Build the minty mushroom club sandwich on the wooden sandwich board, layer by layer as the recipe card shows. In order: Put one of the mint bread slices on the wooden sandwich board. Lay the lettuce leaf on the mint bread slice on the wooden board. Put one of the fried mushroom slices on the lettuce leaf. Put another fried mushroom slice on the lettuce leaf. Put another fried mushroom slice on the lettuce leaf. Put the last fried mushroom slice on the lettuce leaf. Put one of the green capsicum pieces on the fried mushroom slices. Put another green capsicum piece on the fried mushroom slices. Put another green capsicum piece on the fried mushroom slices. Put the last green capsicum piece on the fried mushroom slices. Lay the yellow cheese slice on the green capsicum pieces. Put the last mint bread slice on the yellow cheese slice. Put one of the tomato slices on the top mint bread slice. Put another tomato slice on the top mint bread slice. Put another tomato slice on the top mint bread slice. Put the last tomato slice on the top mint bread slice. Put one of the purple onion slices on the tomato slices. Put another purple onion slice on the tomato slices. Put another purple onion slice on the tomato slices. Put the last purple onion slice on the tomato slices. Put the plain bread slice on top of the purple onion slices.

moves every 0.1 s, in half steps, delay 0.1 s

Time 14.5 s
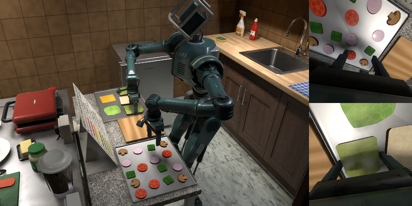C531 R465726608500600500467500595110e463652681 L496703505500600500450500586070e566640480

R500508500
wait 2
R500506500500500500488
R500504500500500500474
hold
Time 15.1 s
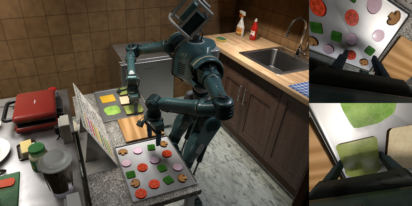C531 R465726608500600500467500595100e463652681 L496703505500600500450500586070e566640480

hold
hold
R500502502500500500490
R500496502500500500490
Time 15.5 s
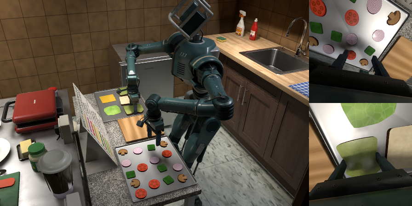C531 R465726608500600500467500595081e463652681 L496703505500600500450500586070e566640480

R500490500500500500490
R498484498500502500490
R498484498500502500490
R500486500500500500490
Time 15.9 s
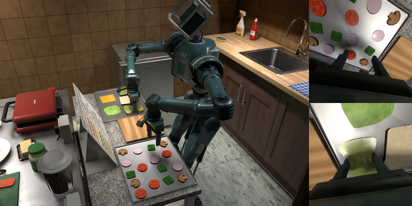C531 R464723608500600500468500595064e463652681 L496703505500600500450500586070e566640480

R500488500500500500490
R500492500500500500490
R500494500500500500490
R500498500500500500490
